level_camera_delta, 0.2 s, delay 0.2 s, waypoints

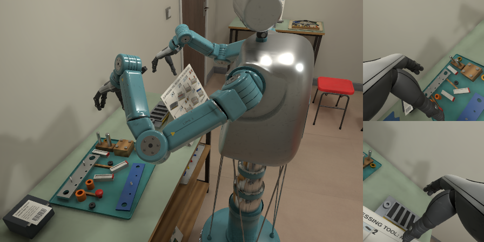R -105 575 1286, 0 100 0, -92 0 40, 96, tips 15 -12 123, 21 106 124, 4 106 125. L -270 534 870, 0 100 0, 92 0 -40, 96, tips 15 12 123, 21 -106 124, 4 -106 125. Base. Camera 898, -2 57 82, 100 3 0

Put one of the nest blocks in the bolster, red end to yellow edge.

R500499500500500500500 L500501499500500500500 B517590443
